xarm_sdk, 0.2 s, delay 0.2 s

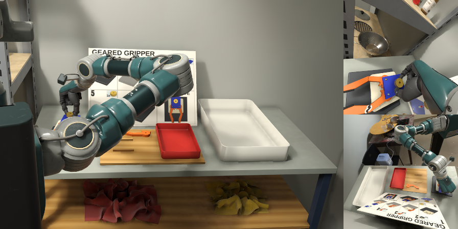R 563 -277 85, 0 -1 -100, 92 39 0, 16, tips 14 25 124, 15 68 125, 6 44 65, -10 42 58, -22 41 52. Base. Camera -683 12 656, 80 -45 -41, -46 -89 7
arm.set_servo_cartesian([563.2, -277.5, 85.5, -179.9, 0.7, 113.1])
arm.set_gripper_position(140)
arm.move_thumb(14.3, 25.4, 124.0)
arm.move_index(15.1, 68.3, 124.7)
arm.move_middle(6.4, 44.1, 64.6)
arm.move_ring(-9.8, 41.9, 57.8)
arm.move_little(-22.1, 40.5, 52.4)
base.move(0.0, 0.0, 0.0)

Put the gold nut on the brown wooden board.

arm.set_servo_cartesian([562.7, -277.7, 85.4, -180.1, 0.3, 73.1])
arm.set_gripper_position(151)
arm.move_thumb(15.3, 24.4, 124.0)
arm.move_index(15.1, 69.3, 125.7)
arm.move_middle(6.4, 44.1, 70.6)
arm.move_ring(-9.8, 38.8, 62.4)
arm.move_little(-20.9, 38.4, 56.0)
base.move(0.1, 0.0, 0.0)
